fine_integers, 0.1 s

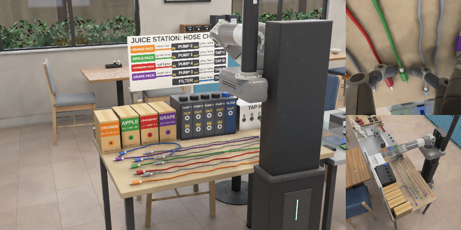R 375 -280 806, 1 -13 -99, 96 -26 4, 22, tips 0 -23 158, 30 123 158, 0 22 160, -30 124 157. Base. Camera -1181 764 1508, 92 -28 -29, -30 -96 -2
37487,-27960,80557,24094,18422,-1107,2198,0,-2349,15750,3034,12328,15833,0,2179,15963,-3034,12434,15697,0,0,0

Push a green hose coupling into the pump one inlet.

37490,-27973,80407,24068,18414,-1072,2208,0,-2348,15703,3034,12495,15673,0,2198,15965,-3034,12441,15690,-2,1,-2
